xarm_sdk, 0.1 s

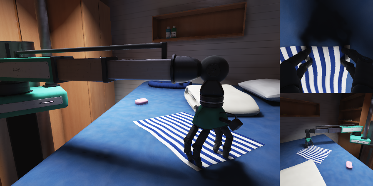R 743 484 15, 0 0 -100, -17 -99 0, 81, tips 18 -49 147, 18 48 146, -18 48 146, -18 -49 146. Camera 1011 84 298, -82 53 -21, 54 84 -2
arm.set_servo_cartesian([742.6, 484.3, 15.0, -179.9, -0.2, -9.6])
arm.set_gripper_position(546)
arm.move_thumb(18.4, -49.0, 146.8)
arm.move_index(18.4, 48.1, 146.1)
arm.move_middle(-18.4, 48.1, 145.9)
arm.move_ring(-18.4, -49.0, 146.2)

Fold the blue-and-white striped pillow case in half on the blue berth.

arm.set_servo_cartesian([741.8, 483.9, 13.5, -180.1, 0.0, -9.6])
arm.set_gripper_position(557)
arm.move_thumb(18.4, -49.1, 146.8)
arm.move_index(18.4, 50.2, 146.4)
arm.move_middle(-18.4, 50.2, 147.0)
arm.move_ring(-18.4, -48.7, 146.9)
